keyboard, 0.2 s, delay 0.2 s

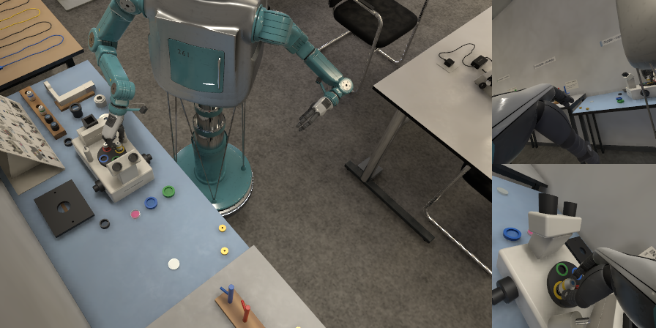R -408 1342 943, 2 100 -1, -55 0 -84, 9, tips 15 29 124, 16 62 126, 7 45 63. L 295 1320 1065, -68 67 -28, 21 55 80, 96, tips 15 12 123, 21 -106 124, 4 -106 125. Base. Camera 1471, 5 84 54, 100 -6 0

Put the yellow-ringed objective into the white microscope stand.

R> f1 x9
